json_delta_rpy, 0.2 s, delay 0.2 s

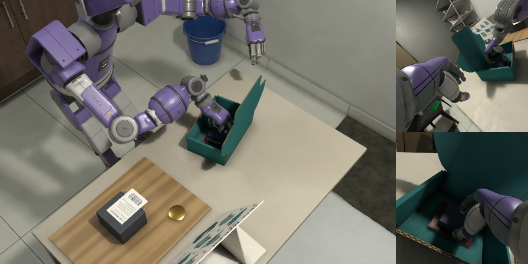R 503 111 842, 0 0 -100, 99 14 0, 55, tips 16 10 125, 24 80 125, 6 80 125, -10 43 56. L 465 384 969, 27 -26 -93, -69 62 -37, 31, tips 15 -24 125, 24 -70 125, 6 -70 125, -10 -40 66. Base. Camera 1157 -830 2246, -39 49 -78, 80 60 -3

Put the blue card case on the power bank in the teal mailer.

{"right": {"position": {"x": 0.8, "y": -1.5, "z": 21.8}, "grip": 0.62, "thumb": {"thumb_x": -0.1, "thumb_y": -1.5, "thumb_z": 0.0}, "index": {"index_x": 0.1, "index_y": 1.6, "index_z": 0.1}, "middle": {"middle_x": 0.1, "middle_y": 1.7, "middle_z": 0.3}}}
